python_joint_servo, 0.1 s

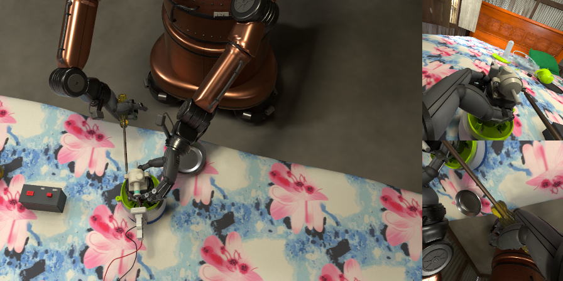R joints 8 87 2 30 16 80 59, 585 -53 165, -35 92 -20, 7 -18 -98, 0, tips 5 42 99, 17 34 55, 4 33 55, -8 28 50. L joints 10 103 35 33 -31 -20 44, 773 -6 138, 55 -76 -34, -81 -59 0, 56, tips 12 -3 105, 18 -72 105, 4 -72 105, -11 -76 102. Torso joints 8. Camera 1172 264 1273, -44 -11 -89, -25 97 1
right.servo_j([0.143, 1.515, 0.028, 0.520, 0.273, 1.403, 1.031])
right.gripper.move(0.000)
right.move_thumb(0.005, 0.042, 0.099)
right.move_index(0.017, 0.034, 0.055)
right.move_middle(0.004, 0.033, 0.055)
right.move_ring(-0.008, 0.028, 0.050)
left.servo_j([0.173, 1.806, 0.609, 0.583, -0.541, -0.347, 0.775])
left.gripper.move(0.056)
left.move_thumb(0.012, -0.003, 0.105)
left.move_index(0.018, -0.072, 0.105)
left.move_middle(0.004, -0.072, 0.105)
left.move_ring(-0.011, -0.076, 0.102)
torso.move(0.008)

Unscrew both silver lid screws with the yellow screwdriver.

right.servo_j([0.138, 1.560, 0.027, 0.426, 0.272, 1.448, 1.047])
right.move_thumb(0.005, 0.046, 0.097)
right.move_index(0.017, 0.036, 0.050)
right.move_middle(0.005, 0.035, 0.049)
right.move_ring(-0.008, 0.031, 0.048)
left.servo_j([0.174, 1.805, 0.610, 0.586, -0.542, -0.347, 0.776])
left.gripper.move(0.041)
left.move_thumb(0.014, -0.037, 0.099)
left.move_index(0.017, -0.053, 0.103)
left.move_middle(0.004, -0.061, 0.104)
left.move_ring(-0.010, -0.071, 0.102)
